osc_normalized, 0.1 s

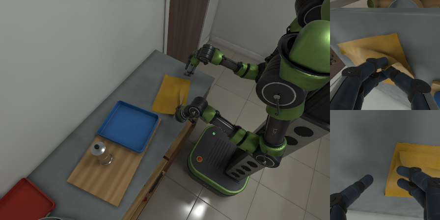R 505 -125 63, 28 20 -94, -54 84 2, 38, tips 0 -28 146, 12 27 147, -12 27 147. L 396 163 59, 42 -50 -75, 21 86 -46, 0, tips 0 3 145, 12 -3 147, -12 1 146. Base. Camera 184 694 978, 26 -45 -85, -84 -55 4

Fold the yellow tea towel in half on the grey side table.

[-0.007, 0.023, -0.013, 0.000, 0.000, -0.023, 0.40, 0.000, 0.000, 0.000, 0.000, 0.000, 0.000, 0.000, 0.000, 0.000, 0.000, 0.000, 0.000, 0.000, 0.000, 0.000, 1.00, 0.000, 0.000, 0.000, 0.000, 0.000, 0.000, 0.000, 0.000, 0.000, 0.000, 0.000, 0.000]
